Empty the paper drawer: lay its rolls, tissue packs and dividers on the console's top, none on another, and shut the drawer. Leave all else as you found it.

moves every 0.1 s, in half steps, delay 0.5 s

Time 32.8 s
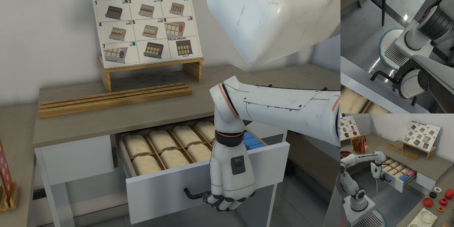C526 R538634405480582554529557423000t522556676i531576678m506577677r483580673l461576655e577543303

B491500500
B491500500
B490500500
B490500500
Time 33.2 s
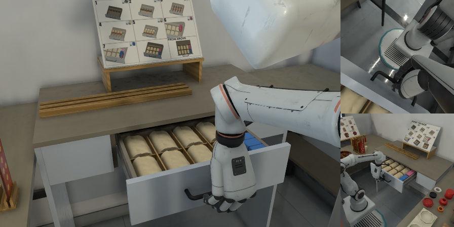C526 R539634404480582554529557423000t522556676i531576678m506577677r483580673l461576655e578543302

B490500500
B490500500
B491499500
B492499500
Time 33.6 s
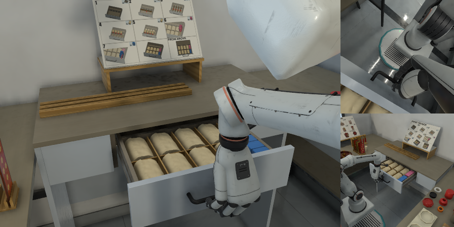C526 R540634400480582554529557423000t522556676i531576678m506577677r483580673l461576655e579543298

B493500500
B494500500
B495500500
hold
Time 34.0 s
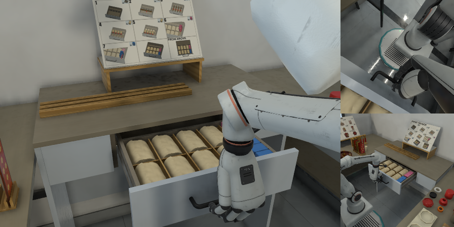C526 R542634396480582554529557423000t522556676i531576678m506577677r483580673l461576655e580543294

hold
B499500500
B497500500
B494500500
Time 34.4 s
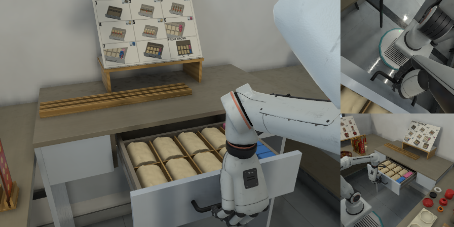C526 R543634394480582554529557423000t522556676i531576678m506577677r483580673l461576655e582543291

B493500500
B492500500
B491500500
B490500500
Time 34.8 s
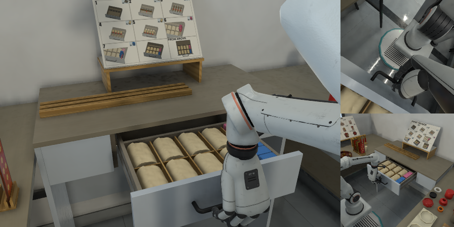C526 R543634393480582554529557423000t522556676i531576678m506577677r483580673l461576655e582543290

R501498497500500500500 B500500500
R503498492
hold
Rl501498499
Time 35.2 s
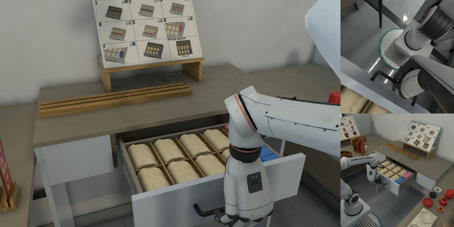C526 R544634390480582554529557423000t522556676i531576678m506577677r483580673l461576655e583543287

hold
hold
hold
hold
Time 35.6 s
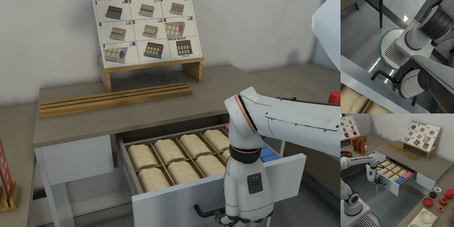C526 R544634390480582553530557423000t522557675i531576678m506576677r483579673l461576656e583543287

hold
hold
R502500499500500500500
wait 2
R501498497
hold
Rt502527489i498483493m501495498l500498500
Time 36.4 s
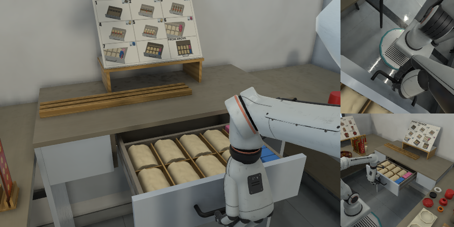C526 R544634390480582554530557424000t522557675i531575678m506575677r483579673l461576655e583543287

Rt501512496i499492497m500498499r500498499l500499500
Rt500499500i500501500m499500500r500501500l500501500
Rm500501500
Rt500499500i500502500m500502500r500502500l500502500
Rt500499500i500502500m500502500r500502500l500503500
Rt500497499i500504499m500504499r500504500l500503500
Rt500489500i500511500m500511500r500509500l500511500
Rt500488501
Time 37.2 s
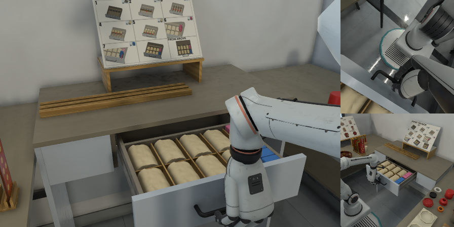C526 R544634390479582554530558424000t522555676i531577678m505576677r483580673l461576655e583543287

Rt499493501i499506501m500507501l500509500
Ri499502500l500506500
R501496502
Rt499498501
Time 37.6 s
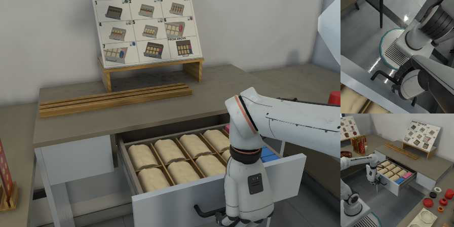C526 R544634390480582554530557424006t522552675i531580677m505580676r483583673l461580655e583543287

R500498500
Rt500497501
hold
hold
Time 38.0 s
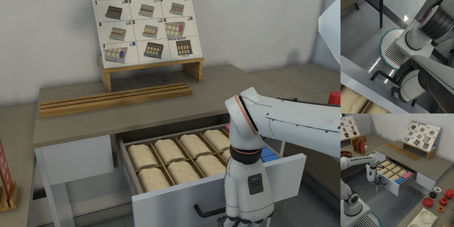C526 R544634390480582554530557424022t522545676i530589678m505589677r483590673l461591655e583543287

R501498502t499497501
R501488502e500488500
R501474502t499496501e500474500
R501460502t500496501e500464500
R501448502e499460498
R501448502e500458500
